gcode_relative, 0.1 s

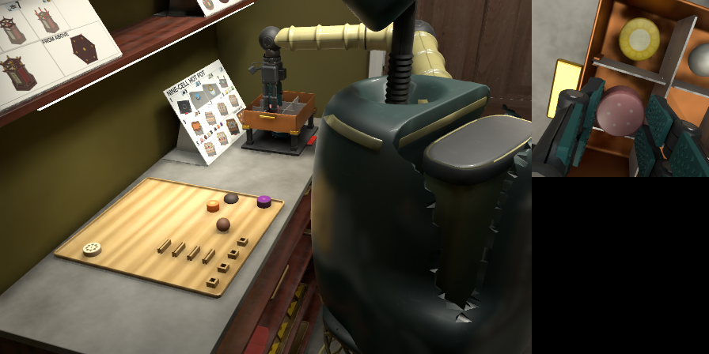R 840 -401 178, 0 0 -100, 46 -89 0, 40. Base. Camera -477 794 828, 66 -58 -47, -67 -74 -3

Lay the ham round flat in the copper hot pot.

G91 G1 X0.0 Y0.4 Z-12.1 A0.0 B0.0 C0.0 S37.3
